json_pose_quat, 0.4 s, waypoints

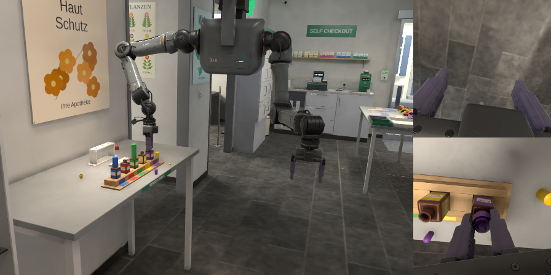R 165 -393 983, 0 0 -100, -97 -22 0, 25. L 465 420 1026, 0 0 -100, 0 -100 0, 94. Base. Camera 1745 386 1473, -93 -27 -24, -29 96 3
{"right": {"position": [0.165, -0.393, 0.983], "rotation": [0.000, 0.782, -0.623, -0.002], "gripper": 0.025}, "left": {"position": [0.465, 0.420, 1.026], "rotation": [0.000, -1.000, 0.000, 0.000], "gripper": 0.094}, "base": [0.000, 0.000, 0.000]}

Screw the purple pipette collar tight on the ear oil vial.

{"right": {"rotation": [0.000, 0.416, -0.909, -0.002], "gripper": 0.000}}
